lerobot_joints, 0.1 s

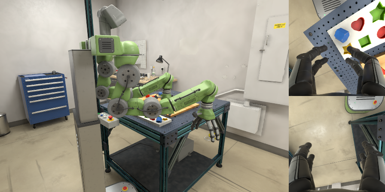R joints 24 -20 93 41 116 152 2, 451 -366 89, 0 0 -100, 0 100 0, 126, tips 18 -74 147, 18 74 147, -18 74 147, -18 -74 147. L joints -29 -14 86 44 76 -163 -3, 440 -11 93, -4 -2 -100, 29 96 -4, 50, tips 18 33 146, 18 -33 147, -18 -33 147, -18 33 147. Torso joints 655. Base. Camera -224 -950 523, 45 86 -25, 89 -46 -1
{"right_j1.pos": 24.4, "right_j2.pos": -20.4, "right_j3.pos": 93.2, "right_j4.pos": 41.5, "right_j5.pos": 116.4, "right_j6.pos": 152.1, "right_j7.pos": 2.1, "right_grip.pos": 100, "right_thumb_x.pos": 18.4, "right_thumb_y.pos": -73.8, "right_thumb_z.pos": 146.7, "right_index_x.pos": 18.4, "right_index_y.pos": 73.7, "right_index_z.pos": 146.7, "right_middle_x.pos": -18.4, "right_middle_y.pos": 73.7, "right_middle_z.pos": 146.7, "right_ring_x.pos": -18.4, "right_ring_y.pos": -73.7, "right_ring_z.pos": 146.7, "left_j1.pos": -28.6, "left_j2.pos": -13.8, "left_j3.pos": 86.0, "left_j4.pos": 44.4, "left_j5.pos": 76.1, "left_j6.pos": -163.1, "left_j7.pos": -3.4, "left_grip.pos": 39, "left_thumb_x.pos": 18.4, "left_thumb_y.pos": 33.1, "left_thumb_z.pos": 146.4, "left_index_x.pos": 18.4, "left_index_y.pos": -32.5, "left_index_z.pos": 147.0, "left_middle_x.pos": -18.4, "left_middle_y.pos": -32.8, "left_middle_z.pos": 146.5, "left_ring_x.pos": -18.4, "left_ring_y.pos": 32.9, "left_ring_z.pos": 146.8, "t1.pos": 654.9, "forward.pos": 0.0, "left.pos": 0.0, "turn_left.pos": 0.0}

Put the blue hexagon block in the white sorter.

{"right_j1.pos": 24.4, "right_j2.pos": -20.2, "right_j3.pos": 92.0, "right_j4.pos": 42.7, "right_j5.pos": 116.1, "right_j6.pos": 152.5, "right_j7.pos": 1.7, "right_grip.pos": 100, "right_thumb_x.pos": 18.4, "right_thumb_y.pos": -73.8, "right_thumb_z.pos": 146.7, "right_index_x.pos": 18.4, "right_index_y.pos": 73.6, "right_index_z.pos": 146.7, "right_middle_x.pos": -18.4, "right_middle_y.pos": 73.6, "right_middle_z.pos": 146.7, "right_ring_x.pos": -18.4, "right_ring_y.pos": -73.6, "right_ring_z.pos": 146.7, "left_j1.pos": -28.7, "left_j2.pos": -13.7, "left_j3.pos": 86.8, "left_j4.pos": 42.4, "left_j5.pos": 76.1, "left_j6.pos": -164.7, "left_j7.pos": -20.8, "left_grip.pos": 40, "left_thumb_x.pos": 18.4, "left_thumb_y.pos": 33.5, "left_thumb_z.pos": 146.4, "left_index_x.pos": 18.4, "left_index_y.pos": -32.8, "left_index_z.pos": 147.1, "left_middle_x.pos": -18.4, "left_middle_y.pos": -33.0, "left_middle_z.pos": 146.5, "left_ring_x.pos": -18.4, "left_ring_y.pos": 32.6, "left_ring_z.pos": 146.7, "t1.pos": 657.3, "forward.pos": 0.0, "left.pos": -0.1, "turn_left.pos": 0.0}
